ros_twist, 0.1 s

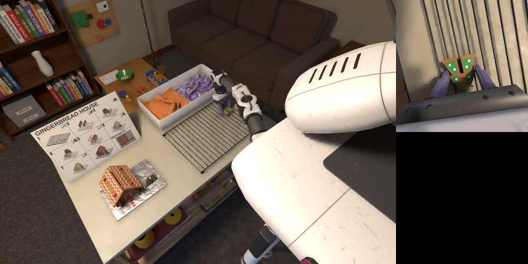R 802 -304 828, -34 -3 -94, -10 99 0, 59. Base. Camera 76 374 1816, 53 -34 -77, -58 -81 -4

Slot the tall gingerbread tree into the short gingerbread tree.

twist: {linear: {x: 0.000, y: 0.000, z: 0.055}, angular: {x: 0.00, y: 0.00, z: 0.00}}
gripper: {position: 0.056}
cmd_vel: {linear: {x: 0.000, y: 0.000}, angular: {z: 0.00}}
